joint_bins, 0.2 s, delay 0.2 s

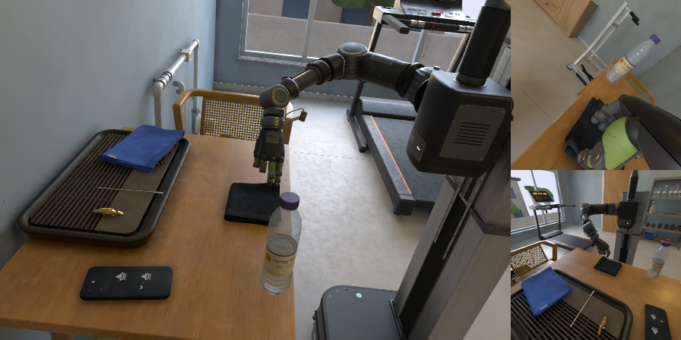R joints 95 49 72 94 -54 -53 -63, 461 -29 64, 0 1 -100, -4 100 1, 45, tips 16 20 113, 25 81 114, 7 81 114, -12 46 63, -26 44 58. Torso joints 697. Camera 511 864 621, 0 -85 -52, -99 -6 9

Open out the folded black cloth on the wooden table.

124 126 126 125 128 131 124 138 128 128 128 128 128 128 128 128 128 128 128 128 128 128 128 128
